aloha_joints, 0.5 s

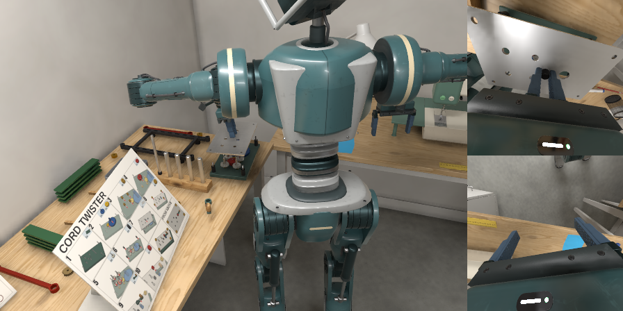R joints 67 88 -93 135 -110 72 -130, 273 -332 149, 0 0 -100, 0 100 0, 110. L joints 65 61 -86 114 80 -72 -54, 377 229 131, -5 -17 -98, 96 -28 0, 15. Torso joints 483. Base. Camera -903 210 869, 84 2 -55, -3 -100 -7
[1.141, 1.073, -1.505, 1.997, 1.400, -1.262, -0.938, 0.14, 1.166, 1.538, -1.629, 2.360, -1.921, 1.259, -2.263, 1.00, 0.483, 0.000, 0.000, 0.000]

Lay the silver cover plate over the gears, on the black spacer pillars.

[1.123, 1.059, -1.515, 1.987, 1.380, -1.247, -0.956, 0.00, 1.166, 1.539, -1.630, 2.360, -1.921, 1.258, -2.264, 1.00, 0.483, 0.000, 0.000, 0.000]
